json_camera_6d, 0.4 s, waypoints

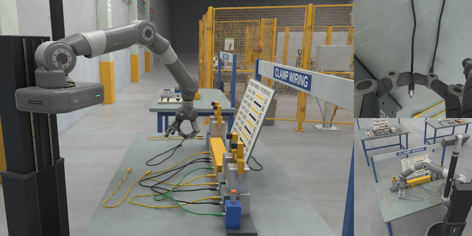R 47 104 1740, -4 97 25, -83 -17 52, 0, tips 0 -14 158, 30 105 172, 0 8 160, -30 105 172. Base. Camera 1409, 0 -97 -22
{"arm": {"position": [0.047, 0.104, 1.740], "rotation": [-0.550, 0.189, -0.814, -0.834, -0.174, 0.523], "gripper": 0.000, "thumb": [0.000, -0.014, 0.158], "index": [0.030, 0.105, 0.172], "middle": [0.000, 0.008, 0.160], "ring": [-0.030, 0.105, 0.172]}, "base": [0.000, 0.000, 0.000]}

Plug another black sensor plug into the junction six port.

{"arm": {"position": [0.045, 0.023, 1.609], "rotation": [-0.799, 0.088, -0.594, -0.599, -0.197, 0.776], "gripper": 0.000, "thumb": [0.000, -0.009, 0.156], "index": [0.030, 0.097, 0.175], "middle": [0.000, 0.002, 0.156], "ring": [-0.030, 0.095, 0.175]}, "base": [0.000, 0.000, 0.000]}
